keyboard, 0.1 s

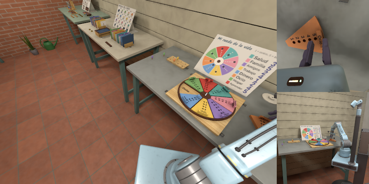R 749 531 292, -29 94 19, 54 0 84, 23. Base. Camera 1448, 0 76 65, 100 0 0

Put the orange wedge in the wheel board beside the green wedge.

> f4
